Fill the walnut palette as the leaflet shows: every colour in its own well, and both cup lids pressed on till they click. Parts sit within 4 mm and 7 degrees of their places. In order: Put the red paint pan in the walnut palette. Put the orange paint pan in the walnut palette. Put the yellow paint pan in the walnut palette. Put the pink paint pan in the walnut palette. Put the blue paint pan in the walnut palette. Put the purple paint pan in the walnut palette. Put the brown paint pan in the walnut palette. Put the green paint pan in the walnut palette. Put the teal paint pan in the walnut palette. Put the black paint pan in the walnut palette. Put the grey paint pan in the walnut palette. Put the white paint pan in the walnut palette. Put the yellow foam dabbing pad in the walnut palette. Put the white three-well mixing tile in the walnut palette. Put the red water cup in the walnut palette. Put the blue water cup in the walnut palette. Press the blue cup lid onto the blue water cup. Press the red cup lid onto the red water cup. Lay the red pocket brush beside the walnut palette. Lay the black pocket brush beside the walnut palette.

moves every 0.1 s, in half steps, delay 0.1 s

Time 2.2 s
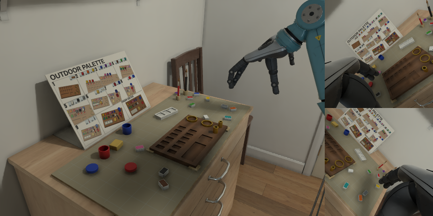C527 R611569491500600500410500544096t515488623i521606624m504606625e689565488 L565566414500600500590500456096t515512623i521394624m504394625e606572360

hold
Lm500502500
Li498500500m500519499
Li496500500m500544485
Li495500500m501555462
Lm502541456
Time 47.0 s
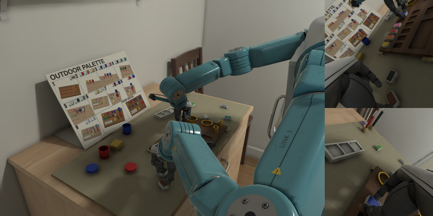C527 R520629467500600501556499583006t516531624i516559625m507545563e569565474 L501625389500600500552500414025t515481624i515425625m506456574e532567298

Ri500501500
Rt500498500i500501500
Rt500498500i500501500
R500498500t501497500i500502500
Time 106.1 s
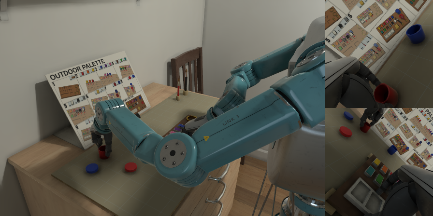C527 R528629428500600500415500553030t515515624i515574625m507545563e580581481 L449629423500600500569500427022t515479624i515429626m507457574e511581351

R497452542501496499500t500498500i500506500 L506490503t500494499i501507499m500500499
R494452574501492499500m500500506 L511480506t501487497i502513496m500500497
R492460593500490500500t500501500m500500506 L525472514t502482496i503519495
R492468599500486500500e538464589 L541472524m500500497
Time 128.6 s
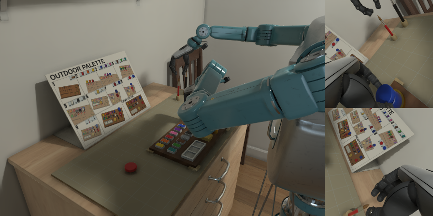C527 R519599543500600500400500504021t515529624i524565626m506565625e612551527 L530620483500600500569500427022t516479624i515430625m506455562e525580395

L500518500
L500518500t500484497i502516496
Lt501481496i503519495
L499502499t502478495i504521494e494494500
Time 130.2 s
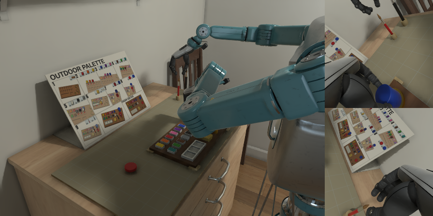C527 R519599543500600500400500504021t515529624i524565626m506565625e612551526 L530621483500600500569500427022t514479624i515429626m506455562e525579395

Lt501502500i501499500
Lt500503500i500498500
L499490499t500506500i499493499m500501504
L496472493t500504500m500502507
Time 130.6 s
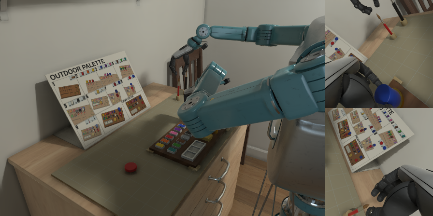C527 R519599543500600500400500504021t515529624i524565626m506565625e612551527 L530622483500600500569500427026t515482624i516427626m506455562e525580395

L480462475i499496500m500501508
L459468445m500500507
L443478424m500500505
L439486417e452496415
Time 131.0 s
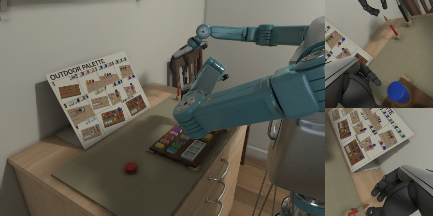C527 R519599543500600500400500504021t515529624i524565626m506565625e612551527 L526615478500600500569500427032t515486624i515421626m506456571e520578390

L439492417e456492414
L438496415m500500501e463492410
L439498414e472492407
L438500415e479488405
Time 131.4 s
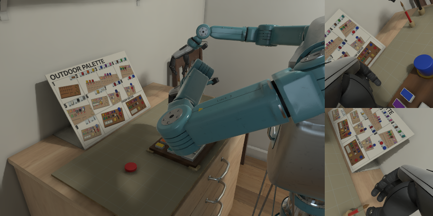C527 R519599543500600500400500504021t515529624i524565626m506565625e612551527 L513613460500600500568500427032t515486624i515421626m506457574e511578371

L438502415
L438504415
L439508417
L439510417
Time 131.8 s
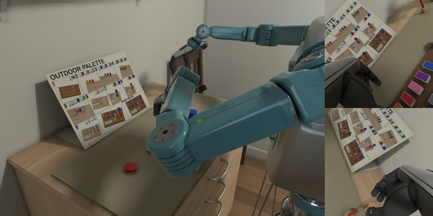C527 R519599543500600500400500504021t515529624i524565626m506565625e612551526 L500613441500600500568500427032t515486624i515421626m506457574e508575351

L439510417
L439514414e508470418
L439520417e511470424
L441528418e516474431
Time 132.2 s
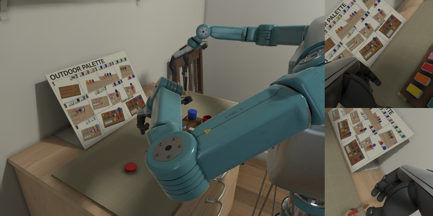C527 R519599543500600500400500504021t515529624i524565626m506565625e612551527 L487616424500600500568500427032t515486624i515421626m506457574e509570332

L448534428
L460542446
L476538467
L490520487
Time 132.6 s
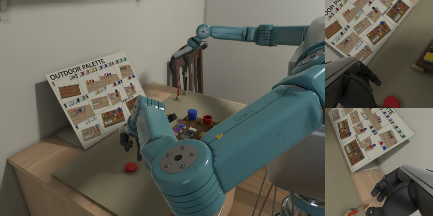C527 R519599543500600500400500504021t515529624i524565626m506565625e612551527 L476623409500600500568500427032t515486624i515421626m506457574e512566321

hold
hold
L500500500
L500504500
L499522499
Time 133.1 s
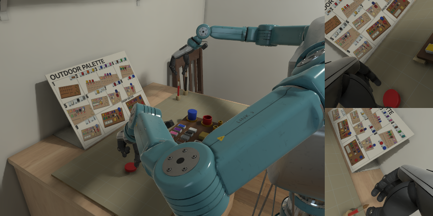C527 R519599543500600500400500504021t515529624i524565626m506565625e612551527 L475625407500600500568500427032t515486624i515421626m506457574e513567320

L497540500t500497500i500503499
L499538501t500495500i500505499
L500524500i500505500
Lt500496500i500504500
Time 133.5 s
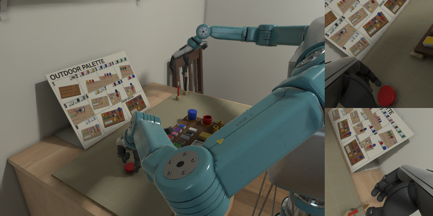C527 R519599543500600500400500504021t515529624i524565626m506565625e612551527 L474632407500600500569500427029t515484624i515424625m506457574e513569321

Lt500496500i500504500
Li500505500
Lt500496500
Lt501491498i501509498m500500499
L500498500t502479495i503520495m500500497
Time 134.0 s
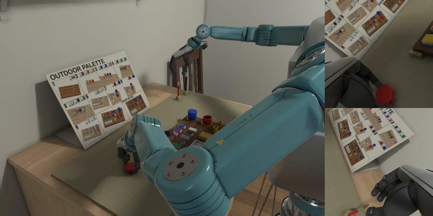C527 R519599543500600500400500504021t515529624i524565626m506565625e612551527 L474633407500600500569500427023t515480624i515428625m506457574e513570321

L501488501t503470491i504529490
L506476506m500500497
L516466516t502469490i504530489m500500497
L530458527m500500497
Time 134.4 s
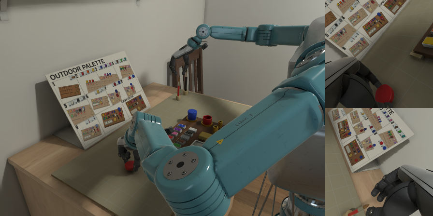C527 R519599543500600500400500504021t515529624i524565626m506565625e612551527 L475630407500600500569500427020t515478624i514430625m506457571e513569321

L548456545m500500497
L564458561
L572466569m500500497
L575472572e486520565
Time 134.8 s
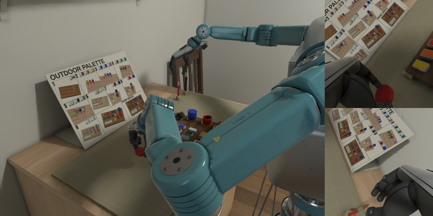C527 R519599543500600500400500504021t515529624i524565626m506565625e612551527 L484621416500600500569500427019t515477624i514430625m506457567e511570326

L576480573m500500497e487522572
L576482573e493524581
L579486573e499528586
L578488575m500499499e503526591
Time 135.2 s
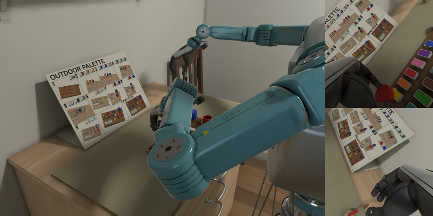C527 R519599543500600500400500504021t515529624i524565626m506565625e612551527 L500617432500600500569500427019t515477624i514430625m506457564e509575341

L578492575e510524595
L576494573e517520596
L576496573e523518596
L578500575e528516596
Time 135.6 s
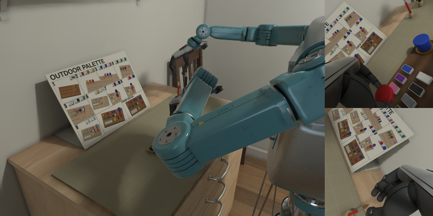C527 R519599543500600500400500504021t515529624i524565626m506565625e612551527 L517615447500600500569500427020t515477624i514430625m506456563e511580361

L578502575e535512595
L576504573e541510589
L571508568e545506579
L565512559e544504566
